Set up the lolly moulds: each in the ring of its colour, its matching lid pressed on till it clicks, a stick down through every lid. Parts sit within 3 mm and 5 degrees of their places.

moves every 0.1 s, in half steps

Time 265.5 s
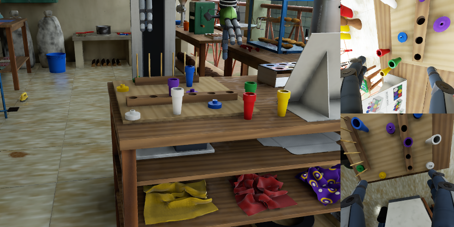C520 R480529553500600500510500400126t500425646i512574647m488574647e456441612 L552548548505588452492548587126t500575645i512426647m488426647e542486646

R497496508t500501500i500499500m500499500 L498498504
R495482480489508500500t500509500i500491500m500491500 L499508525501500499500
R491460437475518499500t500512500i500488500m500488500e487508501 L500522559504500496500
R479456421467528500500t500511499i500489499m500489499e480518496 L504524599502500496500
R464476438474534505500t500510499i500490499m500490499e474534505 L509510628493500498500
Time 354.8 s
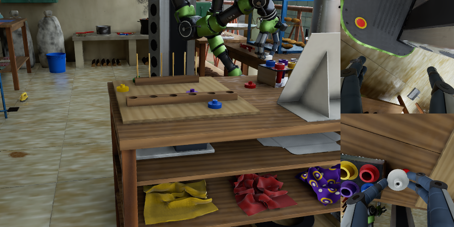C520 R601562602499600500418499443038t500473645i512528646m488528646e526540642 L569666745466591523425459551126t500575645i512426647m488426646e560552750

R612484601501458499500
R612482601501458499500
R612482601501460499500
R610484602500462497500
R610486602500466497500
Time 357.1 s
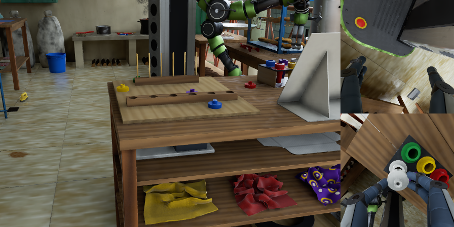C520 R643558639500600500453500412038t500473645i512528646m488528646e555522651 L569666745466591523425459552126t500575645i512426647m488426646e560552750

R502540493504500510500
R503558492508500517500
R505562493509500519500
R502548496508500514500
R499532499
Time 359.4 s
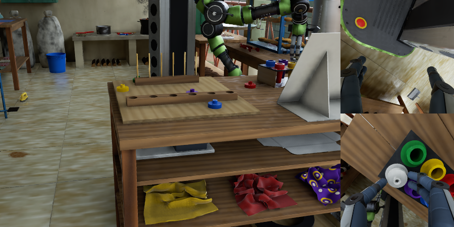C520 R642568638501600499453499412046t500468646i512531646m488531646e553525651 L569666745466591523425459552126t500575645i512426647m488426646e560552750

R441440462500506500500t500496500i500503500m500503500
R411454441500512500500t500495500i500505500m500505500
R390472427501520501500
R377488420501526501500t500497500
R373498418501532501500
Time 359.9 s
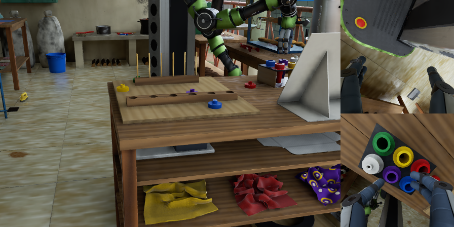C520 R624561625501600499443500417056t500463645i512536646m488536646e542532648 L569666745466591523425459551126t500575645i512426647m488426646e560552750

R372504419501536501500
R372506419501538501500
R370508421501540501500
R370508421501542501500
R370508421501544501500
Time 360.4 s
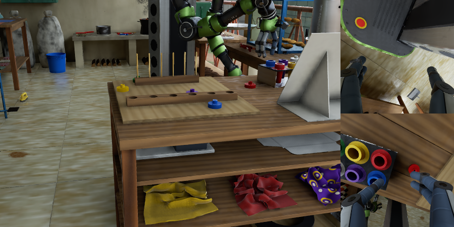C520 R599562610501600500424500435057t500463645i512536646m488536646e525542646 L569666745466591523425459551126t500575645i512426647m488426646e560552750

R370510421499544501500
R370510421499544501500
R370512421499544501500
R370514421501544501500
R370518424501544501500
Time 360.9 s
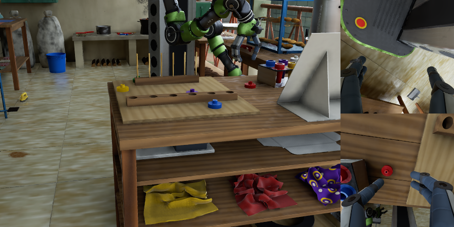C520 R574565594501600500408501461057t500463645i512536646m488536646e511547647 L569666745466591523425459551126t500575645i512426647m488426646e560552750

R372520422501542501500
R373522424499542501500
R373526424499540501500
R373530424499538501500
R376536424499536501500
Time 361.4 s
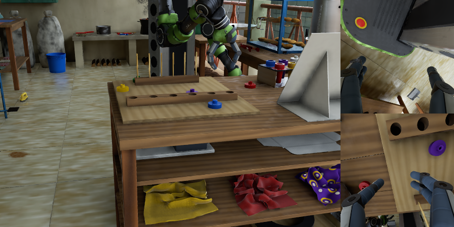C520 R550570579500600500401501487057t500463645i512536646m488536646e501550648 L569666745466591523425459551126t500575645i512426647m488426646e560552750

R376542424499534501500
R379546424499530501500
R384548427499526501500
R397550435
R416546447
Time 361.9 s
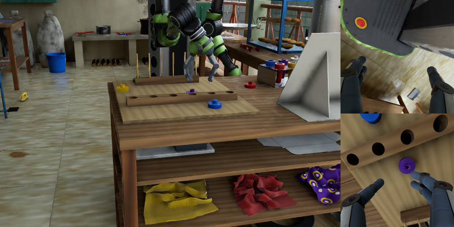C520 R527579564500600500400500505057t500463645i512536646m488536646e494550646 L568666745466591523425459551126t500575645i512426647m488426646e560552750

R443534465
hold
hold
hold
R500498503500502500500
hold
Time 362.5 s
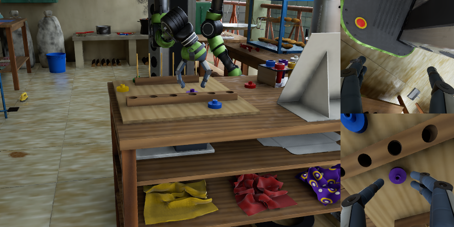C520 R522583561500600500400500505057t500463645i512536646m488536646e492549644 L569666745466591523425459551126t500575645i512426647m488426646e560552750

hold
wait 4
R503498503
hold
hold
hold
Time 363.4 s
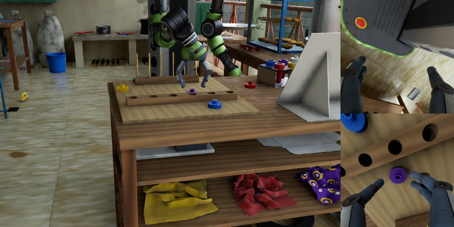C520 R522583561500600500400500506057t500463645i512536646m488536646e492549645 L568666745466591523425459551126t500575645i512426647m488426646e560552750

hold
R501516504
R500532506
R500542506
R500538506t500503500i500497500m500497500
R500526503t500504499
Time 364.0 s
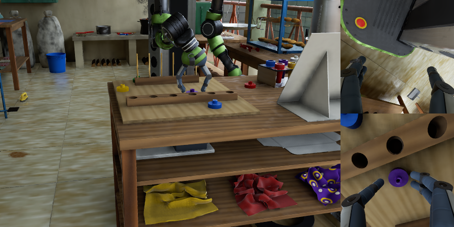C520 R522587562500600500400500506056t500463645i512536646m488536646e492550646 L568666745466591523425459551126t500575645i512426647m488426646e560552750

R500516503t500502500
Rt500504500i500497500m500497500
Rt500500501i500499500m500500501
hold
Rt500504500i500496500m500496500
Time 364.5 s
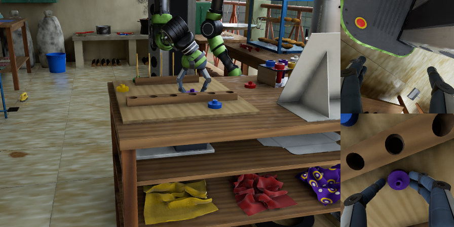C520 R523590562500600500400500506050t500466646i512533646m488533647e492550647 L568666745466591523425459551126t500575645i512426647m488426646e560552750

Rt500511500i500489501m500489500
Rt500504499i500497500m500496499
Rt500508498i500494499m500494499
Rt500512496i500491497m500491497
Rt500513496i500490497
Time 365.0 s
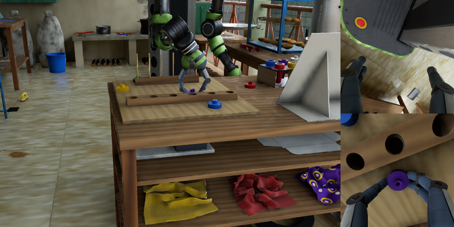C520 R523590562500600500400500506039t500472645i512528646m488528646e492550647 L569666745466591523425459551126t500575645i512426647m488426646e560552750

Rt500513496i500489497m500489497
hold
Rt500512497m500489498
hold
hold
R508480506
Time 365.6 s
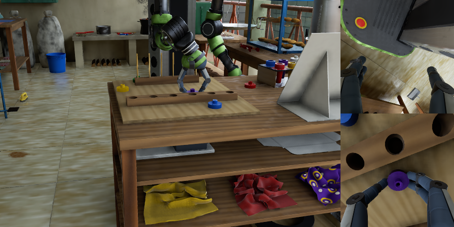C520 R523590562500600500400500506038t500473645i512528646m488528647e492550647 L568666745466591523425459551126t500575645i512426647m488426646e560552750

R519462515
R545448535499496499500
R570444555499494499500
R592444573499486496500
R605444582499478496500
